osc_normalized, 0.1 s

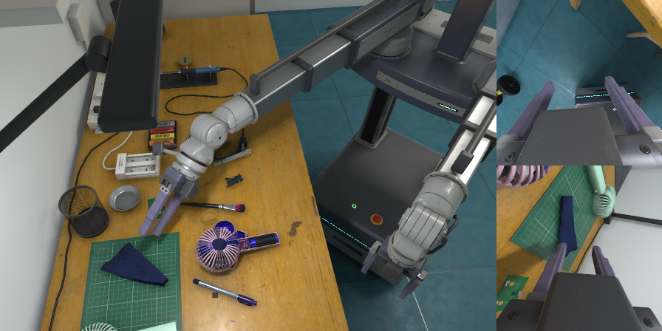R 924 -264 844, 83 1 -55, 55 2 83, 41. L 663 170 737, 0 0 -100, 0 -100 0, 80. Camera 1103 146 1559, -48 -39 -78, -63 78 -1

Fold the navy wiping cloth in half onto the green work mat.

[-0.067, -0.001, 0.042, -0.004, -0.047, 0.000, -0.90, 0.000, 0.000, 0.000, 0.000, 0.000, 0.000, -1.00]
